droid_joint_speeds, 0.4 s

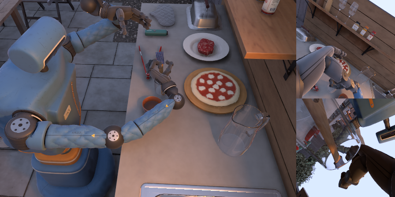R joints 92 0 -66 44 -9 78 -7, 601 147 167, 16 92 35, -99 16 4, 29, tips 17 15 108, 27 78 109, 6 43 70, -13 40 62. L joints 109 36 -34 130 56 -109 133, 497 140 339, 60 -73 -34, -77 -64 0, 96, tips 17 13 122, 29 -106 124, 6 -107 125, -18 -107 121. Torso joints 207. Camera 586 -653 840, -3 64 -77, 100 5 0

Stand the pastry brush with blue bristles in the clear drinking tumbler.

[0.00, 0.00, 0.00, 0.01, 0.00, -0.01, 0.00, 0.69, 0.000, 0.000, 0.000, 0.000, 0.000, 0.000, 0.000, 0.000, 0.005, 0.001, 0.000, 0.007, 0.00, 0.00, 0.00, 0.00, 0.00, 0.00, 0.00, 0.00, 0.000, 0.000, 0.000, 0.000, 0.000, 0.000, 0.000, 0.000, 0.000, 0.000, 0.000, 0.000, 0.000]
